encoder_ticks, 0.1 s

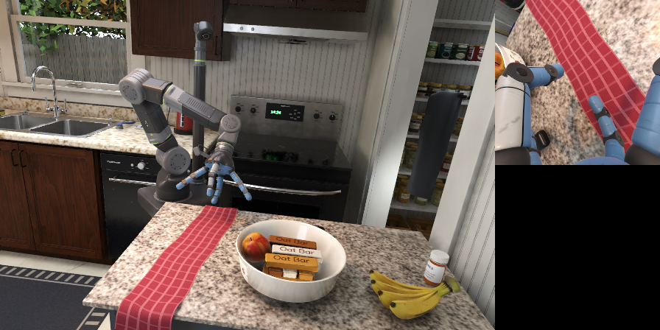R joints 96 29 121 131 107 -74 106, 427 -64 1017, 44 -53 -72, -47 55 -69, 52, tips 0 -34 147, 114 0 129, 0 34 146, -114 0 129. Camera 1206 -574 1444, -73 60 -32, 62 78 7
3135,2378,3428,3539,3269,1205,3251,52,0,-34,147,114,0,129,0,34,146,-114,0,129

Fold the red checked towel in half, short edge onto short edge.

3097,2351,3543,3590,3332,1120,3378,52,0,-34,146,115,0,129,0,34,147,-115,0,129
